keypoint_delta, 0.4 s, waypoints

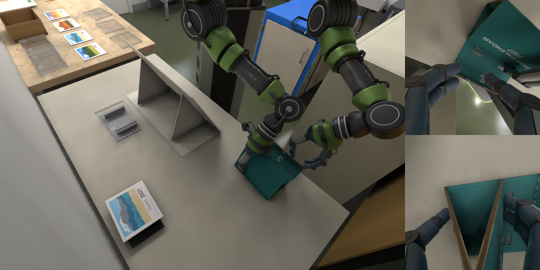R 195 623 384, -1 100 -1, 83 1 55, 71, tips 0 -38 146, 12 49 147, -12 50 147. L 331 550 358, -21 98 -4, -87 -17 46, 33, tips 0 25 145, 12 -25 147, -12 -26 147. Base. Camera 654, 4 78 63, 100 -5 0

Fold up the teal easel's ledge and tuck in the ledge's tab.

R501509503510499507485501490t500508499i500496500m500496500 L519502510495497505496502540t500501500i500501500m500502500
